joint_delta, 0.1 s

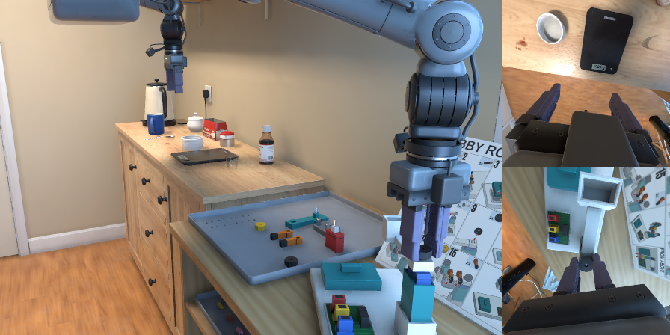R joints 37 71 -52 39 -70 0 151, 328 -744 166, -1 0 -100, 99 -13 -1, 26. L joints 5 91 -21 118 -75 -6 117, 319 473 283, 0 0 -100, 0 -100 0, 94. Torso joints 742. Base. Camera -132 -1178 441, 40 88 -26, 91 -42 0

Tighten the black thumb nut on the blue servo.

R500500500500500500500515 B500500500
